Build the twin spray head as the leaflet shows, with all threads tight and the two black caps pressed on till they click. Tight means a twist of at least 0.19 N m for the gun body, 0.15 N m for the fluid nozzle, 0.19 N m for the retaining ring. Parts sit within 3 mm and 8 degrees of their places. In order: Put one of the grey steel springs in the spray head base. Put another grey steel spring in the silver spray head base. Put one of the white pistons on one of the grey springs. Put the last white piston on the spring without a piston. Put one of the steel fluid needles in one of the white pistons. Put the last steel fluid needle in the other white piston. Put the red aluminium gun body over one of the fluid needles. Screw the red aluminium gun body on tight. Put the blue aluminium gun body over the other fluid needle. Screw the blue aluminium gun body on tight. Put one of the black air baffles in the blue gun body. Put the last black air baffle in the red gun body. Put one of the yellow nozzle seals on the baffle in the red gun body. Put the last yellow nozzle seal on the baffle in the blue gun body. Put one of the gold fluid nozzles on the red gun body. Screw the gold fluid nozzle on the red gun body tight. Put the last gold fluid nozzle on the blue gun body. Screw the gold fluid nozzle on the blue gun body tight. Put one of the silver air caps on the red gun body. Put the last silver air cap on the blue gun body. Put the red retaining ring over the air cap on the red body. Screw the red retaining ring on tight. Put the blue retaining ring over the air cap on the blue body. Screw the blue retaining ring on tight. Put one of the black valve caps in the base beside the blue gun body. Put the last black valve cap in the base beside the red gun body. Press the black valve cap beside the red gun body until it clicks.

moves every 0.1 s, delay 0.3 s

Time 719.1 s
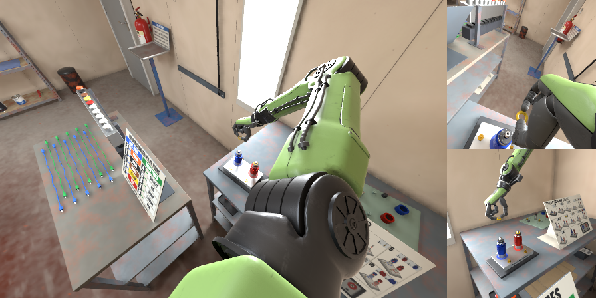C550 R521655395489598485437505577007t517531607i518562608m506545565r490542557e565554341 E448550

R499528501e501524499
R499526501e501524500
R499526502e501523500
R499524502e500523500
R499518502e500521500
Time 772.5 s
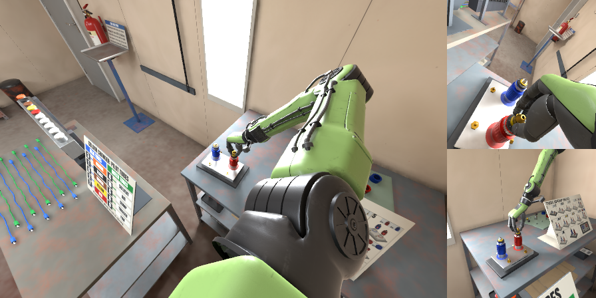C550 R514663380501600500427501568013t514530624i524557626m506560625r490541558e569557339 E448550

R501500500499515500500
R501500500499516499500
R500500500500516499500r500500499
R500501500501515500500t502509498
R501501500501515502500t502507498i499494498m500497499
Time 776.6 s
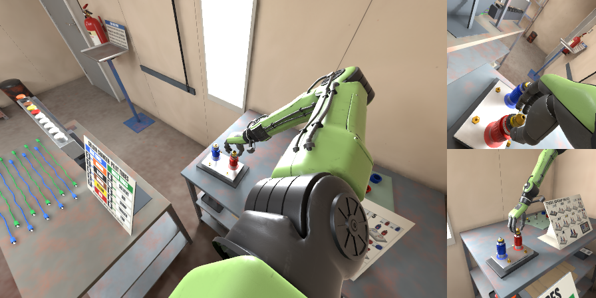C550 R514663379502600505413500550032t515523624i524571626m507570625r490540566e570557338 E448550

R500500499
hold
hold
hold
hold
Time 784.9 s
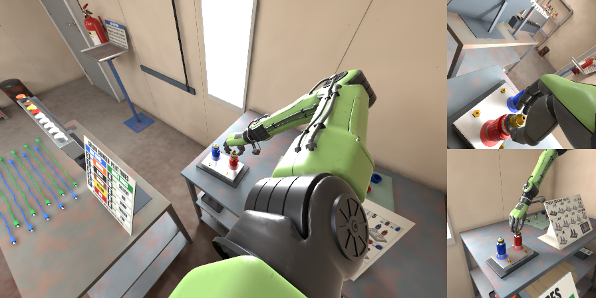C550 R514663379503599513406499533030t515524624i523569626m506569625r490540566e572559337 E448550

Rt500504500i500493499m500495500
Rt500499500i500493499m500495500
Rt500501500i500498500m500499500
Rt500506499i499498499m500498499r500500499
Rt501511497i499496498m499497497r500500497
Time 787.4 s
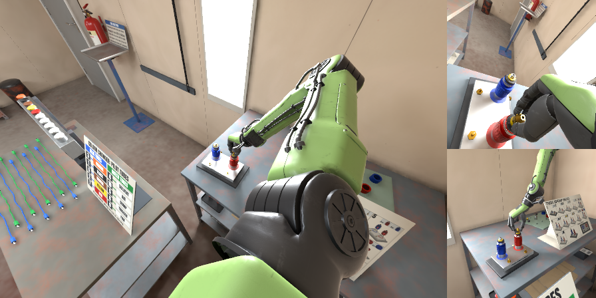C550 R514663380500600498454502589013t515531624i524558625m507559625r490543556e564553342 E448550

R501501500500515505500
R502500500500515507500
R502500500500512506500
R501501500500507503500
R500501500500502501500t500505499i499497499m500498499
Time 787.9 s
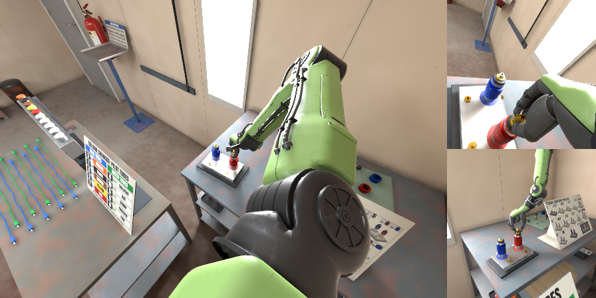C550 R514663380494600500480499598013t515531624i524557625m507559625r490543556e555550346 E448550

Rt499500500i500499500m500500501
Rt500498500i500501500m500502500
Rt500497500i500503500m500503500
Rt500496500i500504500m500504500
Rt500493500i500512500m500509500r500499502
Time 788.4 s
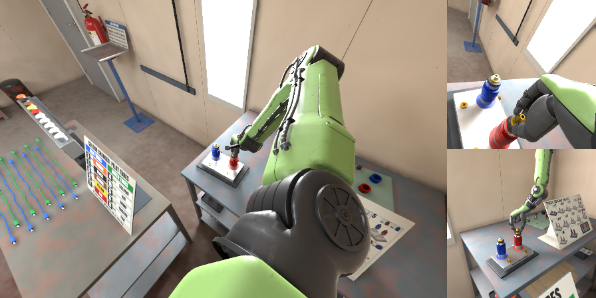C550 R514663380490599501488498599014t515530624i524558626m507560625r490543556e554550346 E448550

Rt500496500i500510500r500499505
Rr500499505
Rr500499506
Rr500499505
R499500500500497498500r500499504
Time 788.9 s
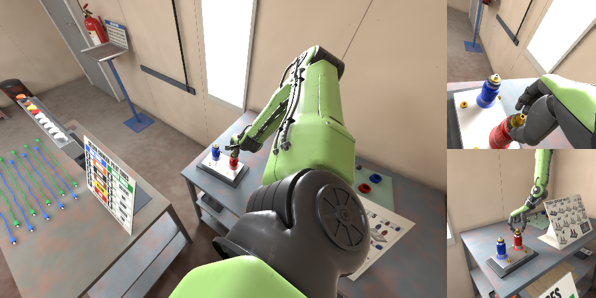C550 R514663380490599500488498599031t515523624i524570626m507569625r490542559e554550346 E448550

R499499500500491495500
R498499500500486493500
R499499500500484494500
R500499500499485495500
R500499500499485497500
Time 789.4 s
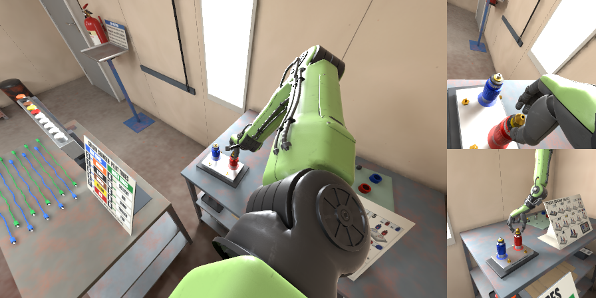C550 R514663380494600500480499598032t515523624i524571626m507570625r490540566e554550346 E448550

R500499500499484499500
R500500499499484501500
R500501499500485501500
R499501499501485500500
R499500500501485500500
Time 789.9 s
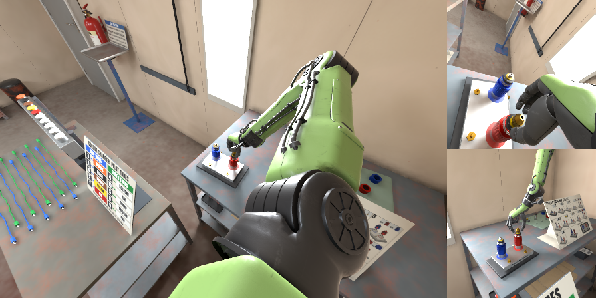C550 R514663380501600498453502588032t515523624i524571626m507570625r490540566e561552343 E448550

R499500500501485500500
R500500499500484500500
R500499499501484500500
R500499499502485500500
R499499499503485499500
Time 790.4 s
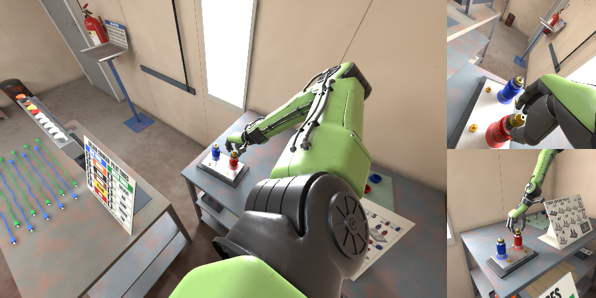C550 R514663380501600499431501572032t515523624i524571626m507570625r490540566e568556339 E448550

R499499499504485498500
R499499499505485498500
R500500498506485498500
R500500498506485498500
R500500498505488498500
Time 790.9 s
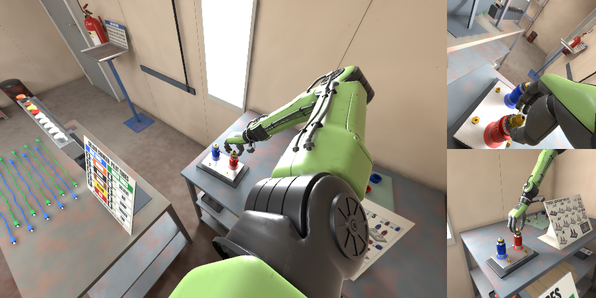C550 R514663379502600505414500550032t515523624i524571626m507570625r490540566e570557338 E448550

hold
hold
R500500500500500500500
hold
hold
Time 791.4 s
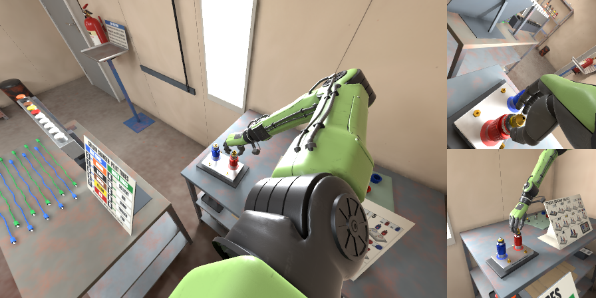C550 R514663379503599513406499533032t515523624i524571626m507570625r490540566e571558337 E448550

Rt500505500i500494500m500496500
hold
Ri500494499m500496500
Rt500504500i500494499m500495500
Rt500504500i500495500
Rt500504500m500495500
Rt500499500i500496500m500495500
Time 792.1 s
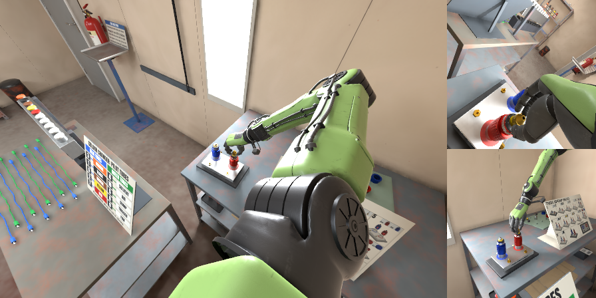C550 R514663379503599513406499533022t515528624i524564625m507566625r490540566e571558337 E448550

Ri500495500m500495500
Rt500502500i499499500m500499500
Rt501508498i499499499m500499499
R500500500499503501500t501513497i499498498m499497498r500500497
R500500501496509502500i499496499
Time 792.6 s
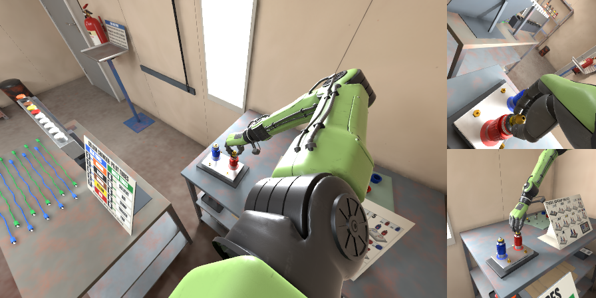C550 R514663379503599513406499533016t515528625i524558626m507560626r490540566e571558337 E448550

R499500502494514502500i499495499m500495498r500500497
R499500502494515502500t500507498i499497499m500496498r500500497
R500500502495515502500
R501500501495516502500t501509498r500500497
R501501501496516501500t501508498m500498499r500501497
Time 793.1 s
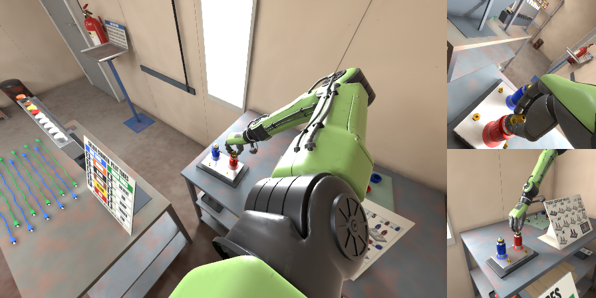C550 R514662379503600507411499546014t515531624i524559625m506560625r490540562e571558338 E448550

R500501501497516501500
R500501501499515500500m500497499
R500501501500515500500t500509498i500496499r500501499
R500500501500515500500t500510497m500496499
R500500501499516501500t500509498r500501499
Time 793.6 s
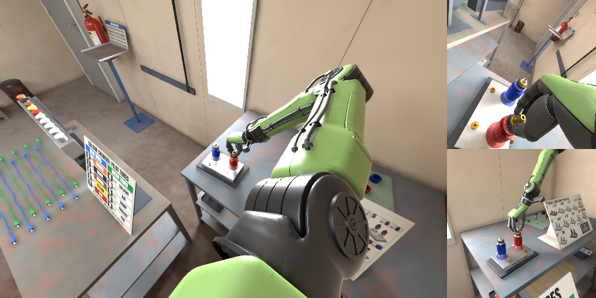C550 R514663380500600499427501569014t515530624i523559625m506560625r490541558e569557339 E448550

R500500501499516500500t501510497r499501499
R500500501499515499500t501511497
R499500500500515499500t501507498i499498499m500497499
R499500500501515500500t501508498i499497499
R500501500501515502500t501510498m499496499
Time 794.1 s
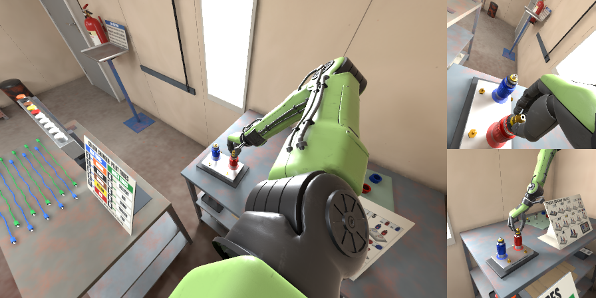C550 R514663380500600498449502586014t515531624i524558625m507560625r490543557e565554341 E448550

R501501500501516504500t501508498i499498499m499497499
R501501501500516505500t501509498m500496499
R501501501500515507500t502510497i499497499m500496498
R501501501500512506500
Rt502511497
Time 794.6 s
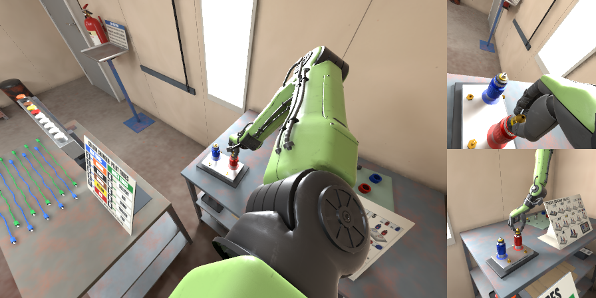C550 R514663380496600500475499597014t515531624i524559625m506560625r489543556e556550346 E448550

Rt500505499i500498500m500498500
Rt499500500i500500499m500500501
Rt499498500i500502500m500502500
Rt500497500i500503500m500503500
R500500500t500497500i500504500m500504500
Rt500493500i500509500m500508500r500499502
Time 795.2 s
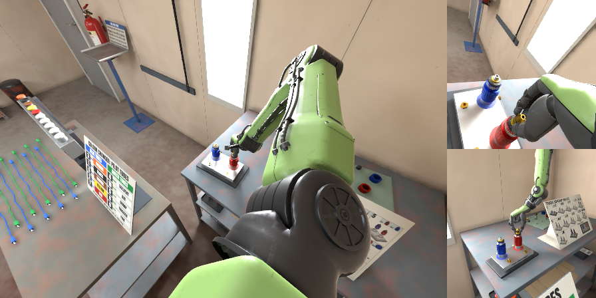C550 R514663380490599500488498599015t515530624i524559625m506561625r489543556e553550347 E448550

Rt500495500r500499505
Rt501498500r501499505
R500500500i500502500r501499505
Ri500501500r500499504
R500500500500497499500r500499504
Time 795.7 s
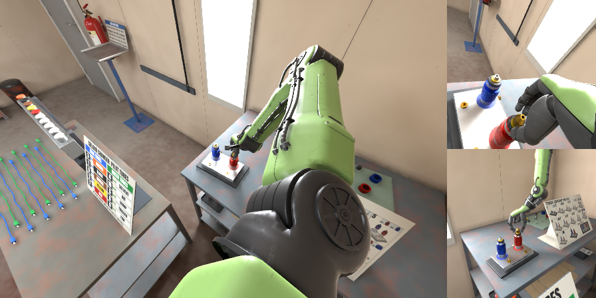C550 R514663380490599500488498599030t514523624i524568625m506569625r489542559e553550346 E448550

R499500500500491495500
R498500500500486493500
R498500500500484494500
R499499500499485496500
R501499500499485497500
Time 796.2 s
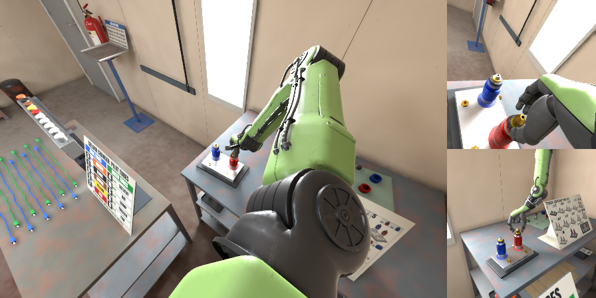C550 R514663380491600500485499599031t515523624i524570625m506570625r490541565e554550346 E448550

R501499499499485499500
R500499499500484500500
R500500499500484501500
R500500499501485500500
R499500499501485500500
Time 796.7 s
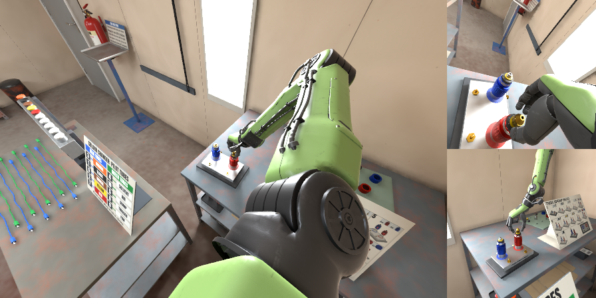C550 R514663380500600498456502590031t515523624i524570625m506570625r490540566e560552343 E448550

R499500500500485500500
R499500500500485500500
R500500500501485500500
R500499499502484500500
R500499498503484499500
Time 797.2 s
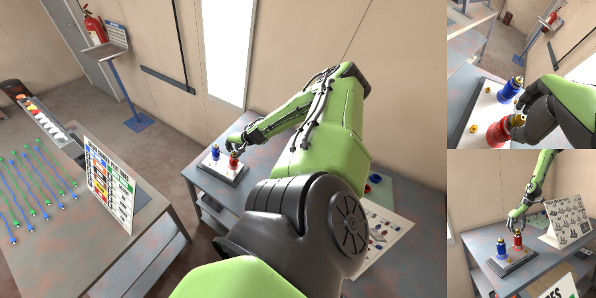C550 R514663380501600499433501574031t515523624i524570625m506570625r490540566e568556339 E448550

R499499499505485498500
R499499499505485498500
R499499499506485498500
R500500498506485498500
R501500498505488498500
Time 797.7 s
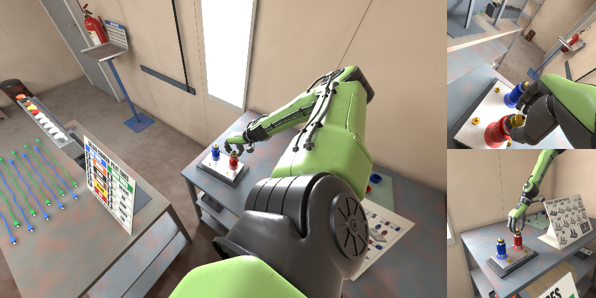C550 R514663379502600504415500553031t515523624i524570625m506570625r490540566e570557338 E448550

hold
hold
R499500500500500500500
hold
hold
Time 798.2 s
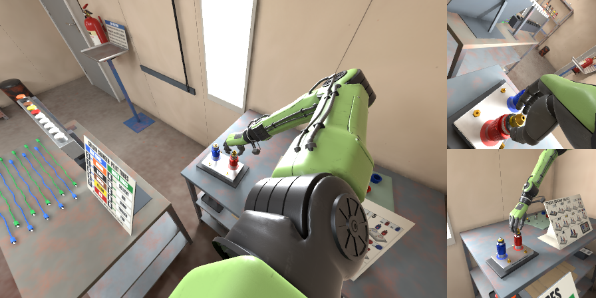C550 R514663379503599513406499533031t515523624i524570625m506570625r490540566e571558337 E448550

R500500500t500505500i500496500m500496500
hold
Rt500505500m500496500
Rt500505500i500496500m500496500
Rm500496500
Rt500499500i500496500m500496500
Ri500496500m500496500
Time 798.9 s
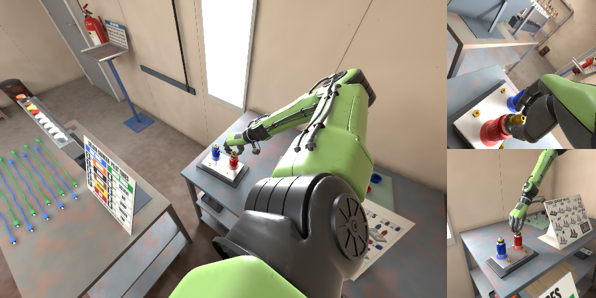C550 R514663379503599513406499533023t515528624i524566625m506566625r490540566e571558337 E448550

Ri500496500m500496500
Ri500496500m500495500
Ri500496500m500501500
Ri500496500
Rt500505499i500499500m500497499
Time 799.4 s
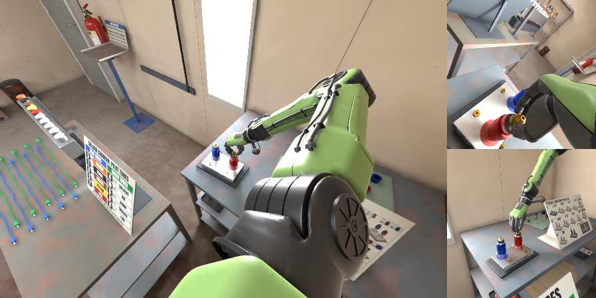C550 R514663379503599513406499533017t515528625i524560625m506560625r490540566e571558337 E448550

R500500500499503500500t500509498i499498499m500494499r500500497
R500500501496509501500t500506499i499499499m500496499
R500500501494514502500i499498499r500500497
R500501501494516503500t500506499i499497499m500496498r500500497
R500501501495515502500t501507498
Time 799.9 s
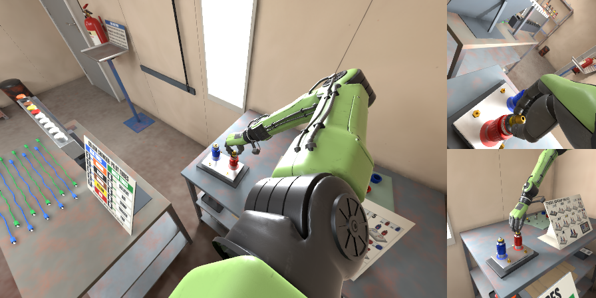C550 R514662379503599512406499534015t515529624i524558626m506559626r490541565e571558337 E448550

R500501500495515502500r500500497
R500501500496515502500t502507498r500501497
R500501500497516501500t502507498m499495498
R500500500498516500500t503509498i500497499r500501498
R500500500500515500500t503510498r500501498
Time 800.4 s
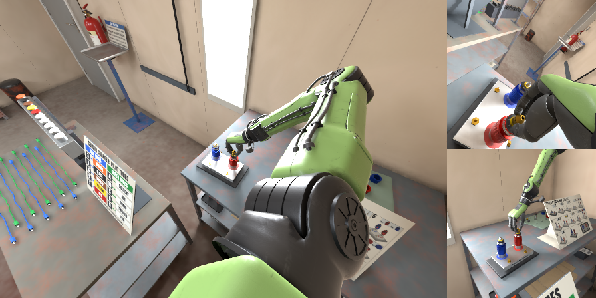C550 R514663380502600502418500558014t514530624i523558625m507559625r490541560e570557338 E448550

R501500500500515500500
R501500500499515500500r500501499
R500500500499515500500t502509498i499496498
R500500500500516500500t501507498r500501499
R499500500500516500500t501505499i499497499m500496499
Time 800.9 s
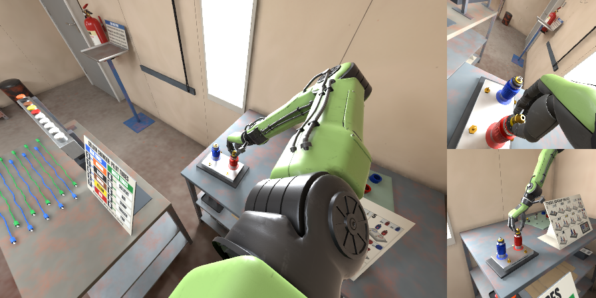C550 R514663380500600499435501576013t515530624i524558625m506558625r490542557e568556339 E448550

R499500500501515500500r500500501
R499501500501515501500
R500501500501515503500t502507498
R500501499500515505500t502509498i499497499m500496498
R501500499500516507500t503510498i499497499m500495498r500500499
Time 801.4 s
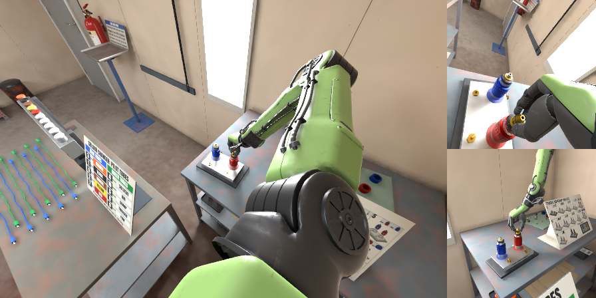C550 R514663380500600499461501592013t515530624i524558625m506558625r490543556e559551344 E448550

R501500499499512507500
R500500500499506504500i500496499
Rt501504499i500498499m500497499
Rt499500500i500499500m500499500r500500501
Rt500498500i499502500m500502500
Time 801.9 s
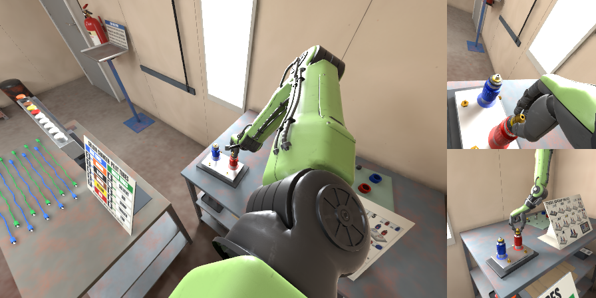C550 R514663380490600500487498599013t515531624i523558625m506558625r490543556e554550346 E448550

Rt500497500i499503500m500503500
Rt500497500i500504500m500504500
Rt500493500i500509500m500510500r500499502
Rt501496500i501508500r500499505
Ri500506500r500498506
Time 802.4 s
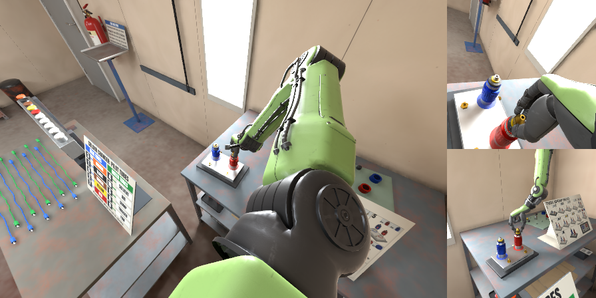C550 R514663380489599500488499599017t514528624i523560625m506560625r490543557e554550346 E448550

Rr500498506
Rm501501500
R500500499501497498500i500501500
R499500499501491494500r500500501
R498500500501486493500
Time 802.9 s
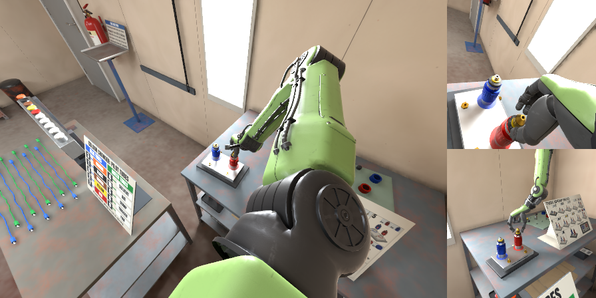C550 R514663380489599500488499599032t515523624i523569625m506570625r490541563e554550346 E448550

R498500500500484494500r500500501
R499500500499485496500
R500499499499485497500
R501498500499485498500
R500499500499484500500
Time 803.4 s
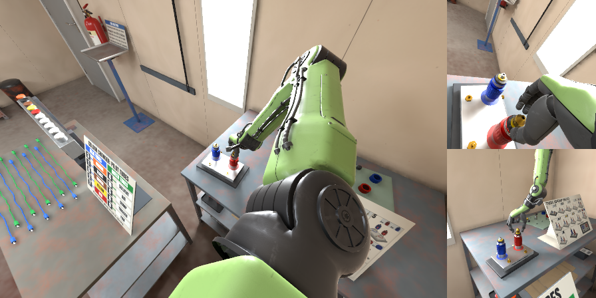C550 R514663380498600500471500596032t515523624i523570625m507571625r490540566e556550345 E448550

R500500499500484501500
R500500499501485501500
R500500500501485500500
R500500500500484500500
R499500500500484500500
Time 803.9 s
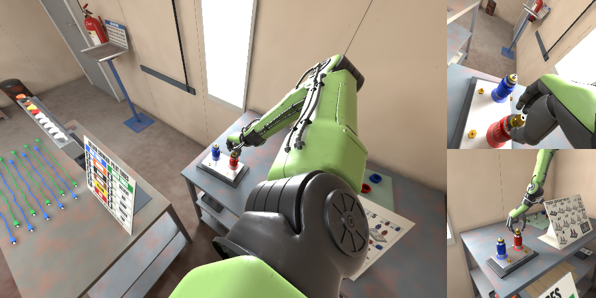C550 R514663380500600498446502584032t515523624i523570625m507571625r490540566e565554341 E448550

R500500500501485500500
R500499499502485499500
R500499498503485499500
R500499499505485498500
R500500499505485498500
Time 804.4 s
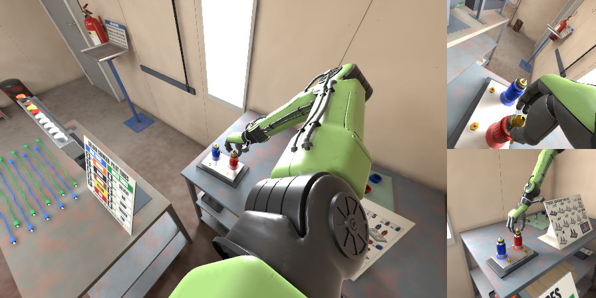C550 R514663380501600500425501566032t515523624i523570625m507571625r490540566e569557339 E448550

R499499498506485498500
R499499498506485498500
R500500498505488498500
hold
R500500500500498500500
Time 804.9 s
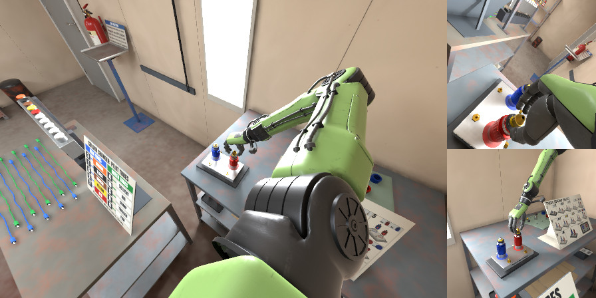C550 R514663379503600508410499543032t515523624i523570625m507571625r490540566e571558338 E448550

hold
R500500500500500500500
Rt500505500i500496500m500495500
hold
Rt500505500i500496500m500495500
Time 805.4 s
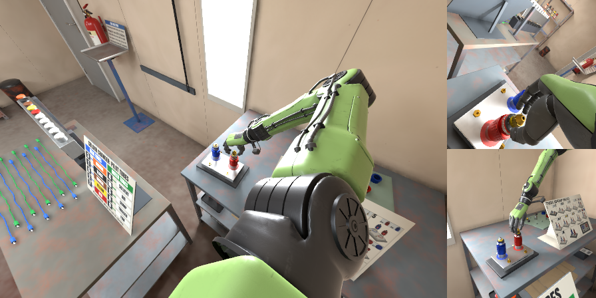C550 R514663379503599513405499533032t515523624i523570625m507571625r490540566e571558337 E448550

Rt500505500i500496500m500495500
Rt500504500i500496500m500495500
Rt500504500i500496500m500495500
Rt500499500i500496500m500495500
Ri500496500m500499500
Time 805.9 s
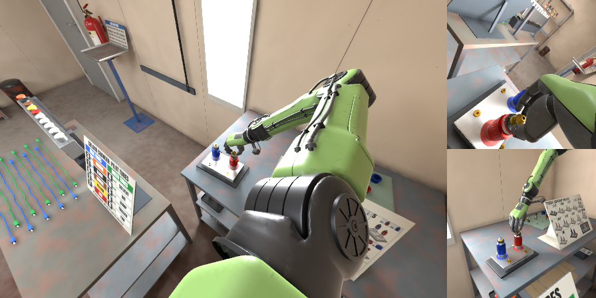C550 R514663379503599513406499533021t515529624i523565625m507565625r490540566e571558337 E448550

Ri500496500
Ri500495500
R500500500499503500500i500495500
R500500501496509501500t500506499i500499499m500497499
R500500501494514502500t501509498i499498498m499495498r500500497
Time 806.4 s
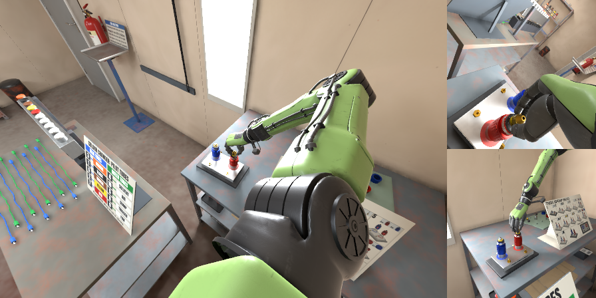C550 R514663379503599513406499533017t515528625i523559625m507561626r490540566e571558337 E448550

R501501501494516502500
R501501501495516502500t501508498i499496499r500500497
R500500501495515502500r500500497
R500500501496515502500r500500497
R500501501497515501500r500500497
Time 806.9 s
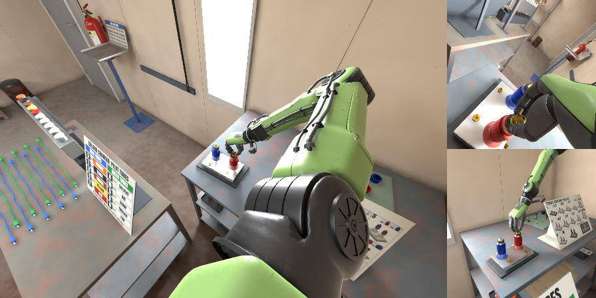C550 R514663379503600505412500548014t515530624i524558625m506560625r490540564e570558338 E448550

R501501501499516500500
R501501501500516500500t501509498m500495499r500501498
R501500500500515500500t501510498i499495499r500501498
R500500500499515501500t501511497i499495498m500495498r500501498
R500500500499515500500r500501498
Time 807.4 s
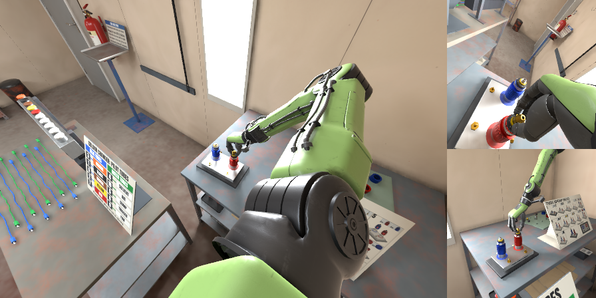C550 R514663380501600499429501571013t515530624i524558625m506559625r490540560e569556339 E448550

R500500501500516499500t500509498
R500500500500516499500t500507499i499496499m500496499r500501499
R500500500501515500500t500507498r500501500
R500501500501515502500
R501501500501515504500t501509497
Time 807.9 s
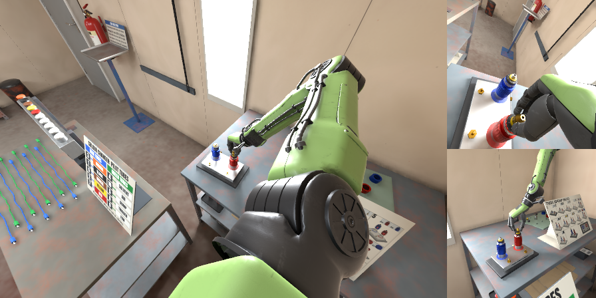C550 R514663380500600498451502587013t515531624i524558625m506559625r490542557e563553342 E448550

R501501500500515505500t501508498m500496498
R502501500500515507500t501509498m500495498
R501501500499512506500t501510498i499496498
Rt501511497i499495498
R501500500500502501500t501505499i500498499m500497499
